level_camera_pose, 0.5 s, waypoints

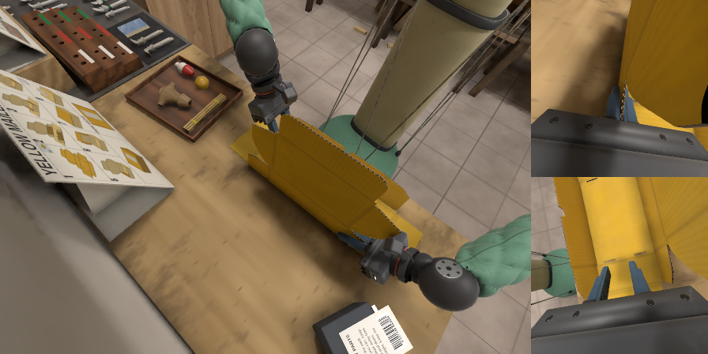R 73 522 392, 36 87 -33, -67 0 -74, 34. L 216 582 152, -61 57 55, 67 -1 74, 3. Base. Camera 612, 4 89 46, 100 -5 0
R518630348536587467433500426034 L554646288439557555567499574003 B500500500

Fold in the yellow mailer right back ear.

R498633347553570452433500426034 L554646288439557555567500574000
